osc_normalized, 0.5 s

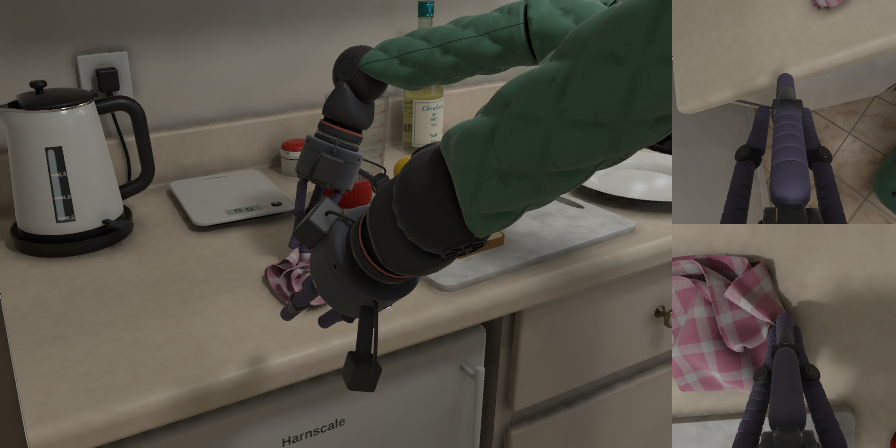R 771 -300 32, 29 29 -91, 94 -29 20, 5. L 657 -26 100, 59 -44 -67, -60 -80 0, 32. Camera 446 543 443, 28 -88 -39, -95 -30 -2

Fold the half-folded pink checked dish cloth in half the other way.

[0.017, -0.013, -0.027, 0.000, 0.000, 0.000, 0.96, 0.000, 0.000, 0.000, 0.000, 0.000, 0.000, 0.37]
